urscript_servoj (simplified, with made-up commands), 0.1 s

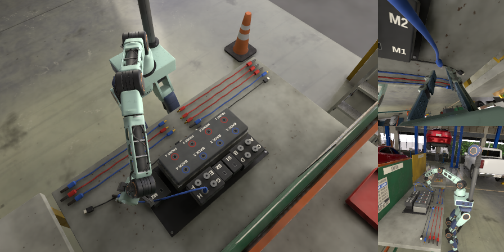R joints 32 64 2 56 -31 75 -55, 480 -426 95, -40 -30 -86, 59 -81 0, 32. Torso joints 380. Base. Camera 881 -370 1161, -39 31 -87, 63 78 -1
servoj([0.5663, 1.1195, 0.0429, 0.9719, -0.5409, 1.3128, -0.9624])
rq_move(195)
set_torso([0.380])
set_base([0.000, 0.000, 0.0000])

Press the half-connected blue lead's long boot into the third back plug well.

servoj([0.5682, 1.1495, 0.0355, 0.9691, -0.5462, 1.2919, -0.9551])
set_base([0.000, 0.000, 0.0001])
